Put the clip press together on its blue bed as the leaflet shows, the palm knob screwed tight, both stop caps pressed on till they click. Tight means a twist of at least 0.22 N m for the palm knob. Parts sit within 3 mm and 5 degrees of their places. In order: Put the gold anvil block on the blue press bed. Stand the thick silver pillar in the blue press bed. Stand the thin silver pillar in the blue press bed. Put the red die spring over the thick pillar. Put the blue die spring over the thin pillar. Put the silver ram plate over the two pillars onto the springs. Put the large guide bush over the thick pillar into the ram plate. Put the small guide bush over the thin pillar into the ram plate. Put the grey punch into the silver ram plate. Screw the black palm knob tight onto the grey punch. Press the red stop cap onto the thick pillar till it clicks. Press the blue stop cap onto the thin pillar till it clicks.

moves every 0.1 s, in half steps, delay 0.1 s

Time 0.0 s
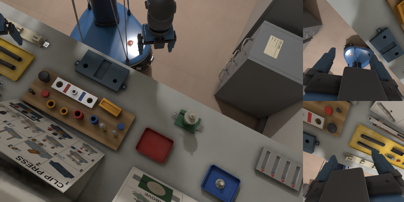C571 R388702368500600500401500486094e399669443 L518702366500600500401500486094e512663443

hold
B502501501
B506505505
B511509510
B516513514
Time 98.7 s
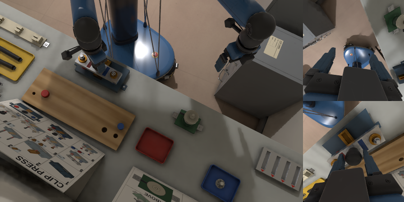C571 R465724360500600500574500433051e447672438 L586702354500600500407500464094e562663428

R500500502500392500500
R500500500500400500500
R500500500500440500500
R500498500500480500500
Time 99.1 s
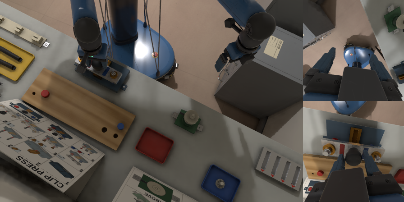C571 R465724360500600500600500492051e447672438 L586702354500600500407500464094e562663428

hold
R500500500500500500481
hold
hold
hold
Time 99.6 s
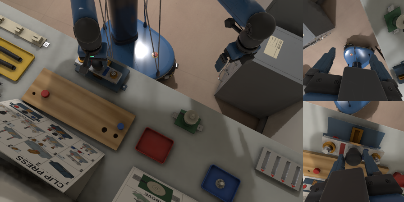C571 R465724360500600500600500496049e447672438 L586702354500600500407500464094e562663428

hold
hold
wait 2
R500498500498546500500
R500498500498592500500
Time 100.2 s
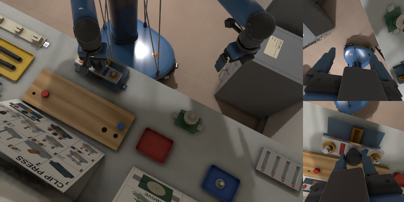C571 R465724360500600500600500496043e447672438 L586702354500600500407500464094e562663428

R500498500500606500500
R500500500500606500500
R500498500500606500500
R500498500500608500500
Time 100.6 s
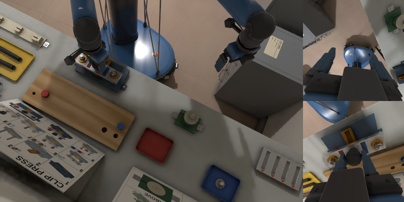C571 R465724360500600500562500422043e447672438 L586702354500600500407500464094e562663428

R500498500500606500500
R500498500500606502500
R500498500500608502500
R500498500500608500500
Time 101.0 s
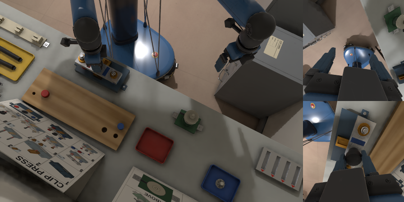C571 R465724360500600500495500400043e447672438 L586702354500600500407500464094e562663428

R500498500500606500500
R500498500500606500500
R500498500500606500500
R500498500500606500500
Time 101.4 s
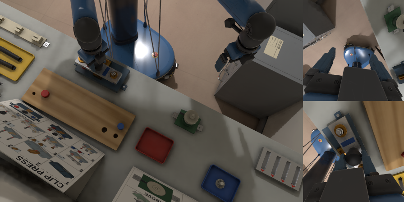C571 R465724360500600500423500436043e447672438 L586702354500600500407500464094e562663428

R500498500500608500500
R500498500500608500500
R500498500500606500500
R500498500500606500500
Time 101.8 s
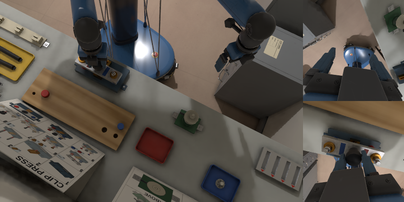C571 R465724360500600500401500513043e447672438 L586702354500600500407500464094e562663428

R500500500500608500500
R500500500500608500500
R500500500500606500500
R500500500500606500500
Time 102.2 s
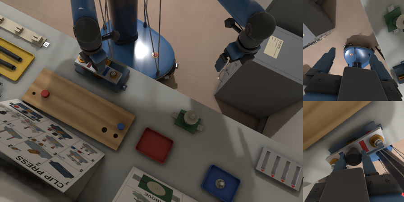C571 R465724360500600500450500587043e447672438 L586702354500600500407500464094e562663428

R500498500500606500500
R500498500500606500500
R500500500500608500500
R500500500500608500500
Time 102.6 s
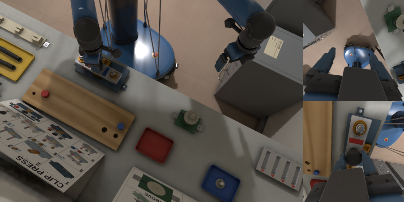C571 R465724360500600500530500596043e447672438 L586702354500600500407500464094e562663428

R500500502500606500500
R500498502500598500514
R500498500500562500509
hold
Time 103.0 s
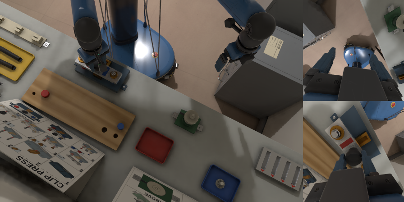C571 R465724360500600500584500554043e447672438 L586702354500600500407500464094e562663428

hold
R500500502500492500500
R500500502500456500500
R500500500500418500500
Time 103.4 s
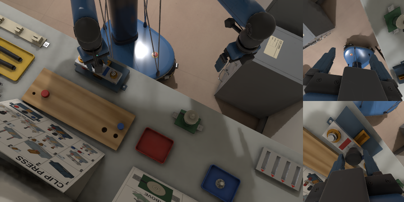C571 R465724360500600500588500548052e447672438 L586702354500600500407500464094e562663428

R498500500500402500500
R498500500500398500500
R500500500500398500500
R500500500500398500500
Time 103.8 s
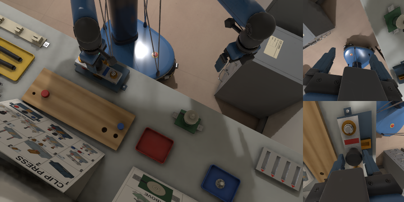C571 R465724360500600500536500593052e447672438 L586702354500600500407500464094e562663428

R500498500500398500500
R500498500500398500500
R500500500500398500500
R500500500500398500500
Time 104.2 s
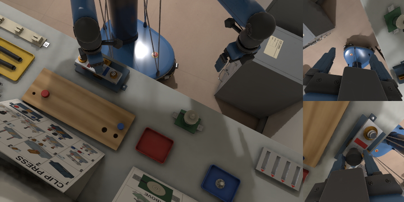C571 R465724360500600500459500591052e447672438 L586702354500600500407500464094e562663428

R500500502500400500500
R500500502500400500500
R500500500500398500500
R500498500500398500500
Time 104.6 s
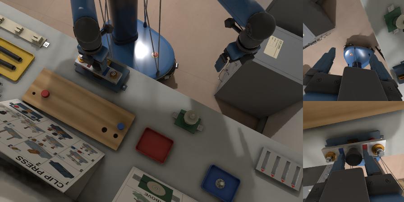C571 R465724360500600500407500536052e447672438 L586702354500600500407500464094e562663428

R500498500500398500500
R500500500500398500500
R500500500500398502500
R500500500500398500500
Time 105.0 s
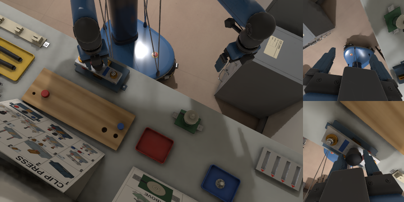C571 R465724360500600500413500451052e447672438 L586702354500600500407500464094e562663428

R500500500500398500500
R500498500500400500500
R500498500500398500500
R500500500500398500500
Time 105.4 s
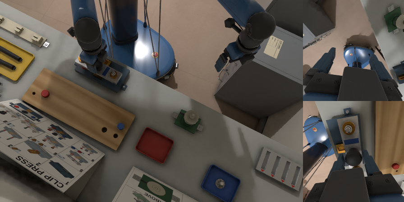C571 R465724360500600500464500407052e447672438 L586702354500600500407500464094e562663428

R500500500500398500500
R500500500500406500500
R500500502500442500500
hold
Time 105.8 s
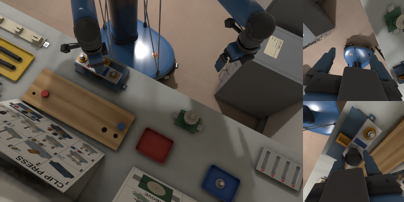C571 R465724360500600500543500410052e447672438 L586702354500600500407500464094e562663428

R498498500
R498498500500500500481
R500500500
hold
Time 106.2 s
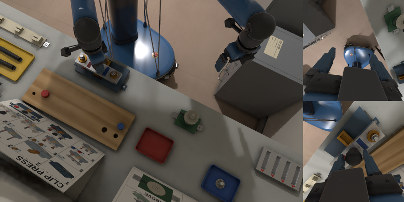C571 R465724360500600500546500411052e447672438 L586702354500600500407500464094e562663428

hold
hold
hold
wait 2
R500500500500544500500
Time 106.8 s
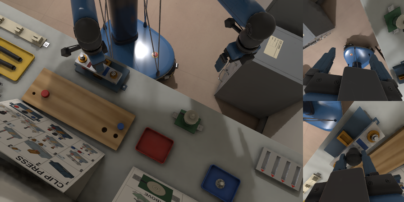C571 R465724360500600500546500411043e447672438 L586702354500600500407500464094e562663428

R500500500500586500500
R500500500500600500500
R500500500500602500500
R500500500500602500500
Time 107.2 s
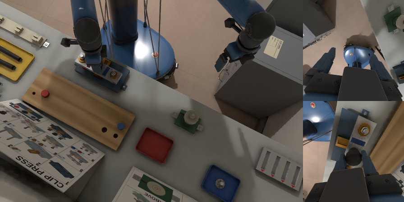C571 R465725360500600500496500400043e447672438 L586702354500600500407500464094e562663428

R500500500500600500500
R500500500500600500500
R500500500500602500500
R500500500500602500500
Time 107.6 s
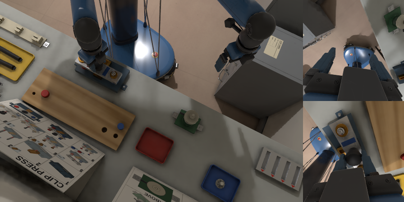C571 R465725360500600500427500432043e447672438 L586702354500600500407500464094e562663428

R500500500500602502500
R500500500500602502500
R500500500500600500500
R500500500500600500500
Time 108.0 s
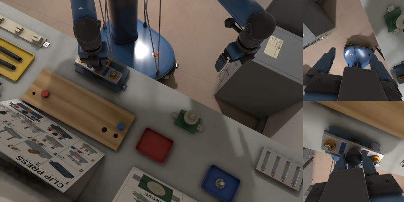C571 R465725360500600500401500513043e447672438 L586702354500600500407500464094e562663428

R500500500500602502500
R500500500500602502500
R500500500500600500500
R500500500500590500500
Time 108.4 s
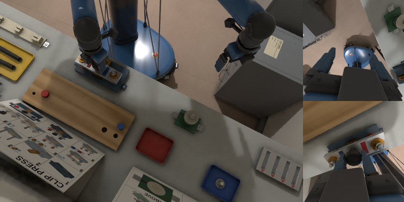C571 R465725360500600500439501579043e447672438 L586702354500600500407500464094e562663428

R500500500500576500500
R500500500500560500500
R500500500500548500500
R500500500502540500500
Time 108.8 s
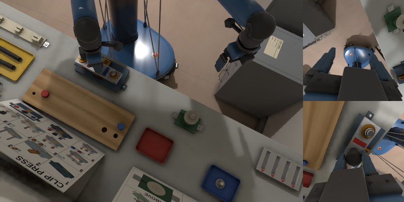C571 R465725360500600499483501599043e447672438 L586702354500600500407500464094e562663428

R500500500500532500500
R500500500500524500500
R500500500500518500500
hold
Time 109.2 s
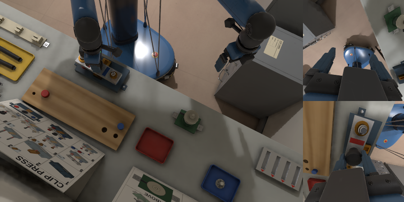C571 R465725360500600500508500600043e447672438 L586702354500600500407500464094e562663428

hold
R500500500500498500500
R500500500500492500500
R500500500502492500500
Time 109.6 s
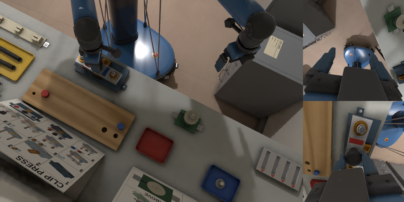C571 R465725360500600500508500600043e447672438 L586702354500600500407500464094e562663428

hold
R500500500500498500500
hold
hold
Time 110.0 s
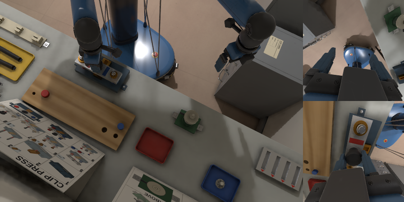C571 R465725360500600500506500600043e447672438 L586702354500600500407500464094e562663428

R500500500500500500515
R500500500500500500513
hold
hold
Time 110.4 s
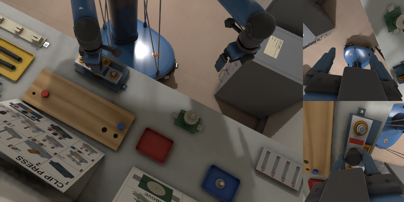C571 R465725360500600500506500600056e447672438 L586702354500600500407500464094e562663428

R500496500
R500476502
R498456500
R489458495
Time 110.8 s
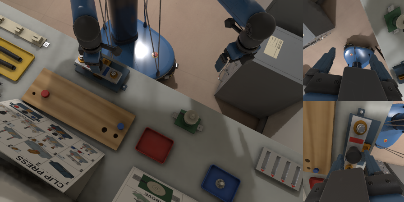C571 R465720360500600499506501600056e447672438 L586702354500600500407500464094e562663428

R475470489
R451484479
R433498471502498500487
R420514464
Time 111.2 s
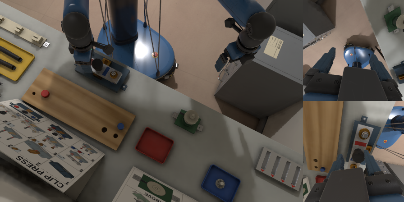C571 R457716357500600500506500600056e448673435 L586702354500600500407500464094e562663428

R411526461
R409536461
R411544461498500502500
R411548461
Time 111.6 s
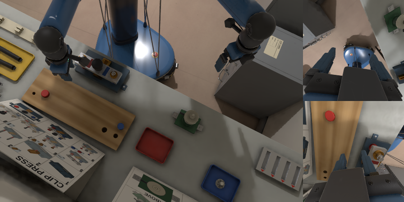C571 R438722348501600501505499600043e449673427 L586702354500600500407500464094e562663428

R411550461
R416550463
R424546466
R443540476
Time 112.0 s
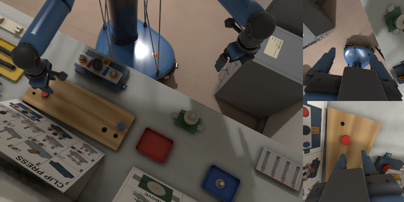C571 R419733340501600500505500600043e446672416 L586702354500600500407500464094e562663428

R466532486
R485518494
hold
R500498500500498500500
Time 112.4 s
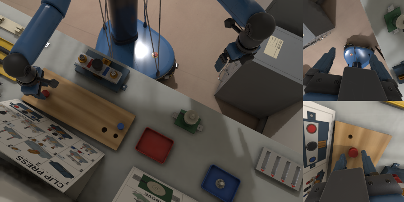C571 R412739337500600500505500600043e442671410 L586702354500600500407500464094e562663428

R502498500500498500500
hold
hold
hold
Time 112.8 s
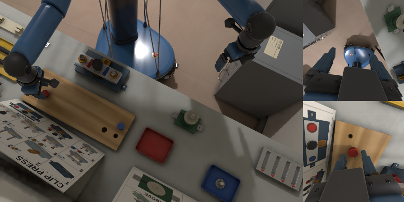C571 R412739337500600500504500600043e442671410 L586702354500600500407500464094e562663428

R500514500
R500526498
R500526498
R500522500500500500478
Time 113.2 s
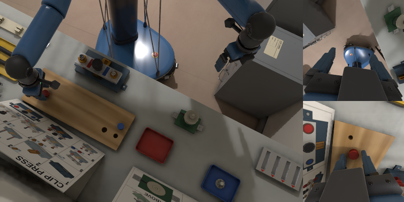C571 R412743336500600500504500600043e442671409 L586702354500600500407500464094e562663428

R500514502
R500506500
hold
hold
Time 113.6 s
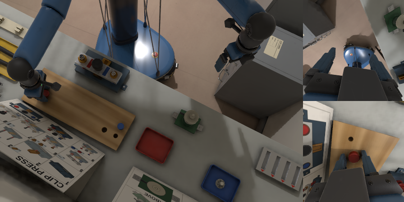C571 R412745336500600500504500600029e442671409 L586702354500600500407500464094e562663428

hold
hold
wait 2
R500486502
R505468506
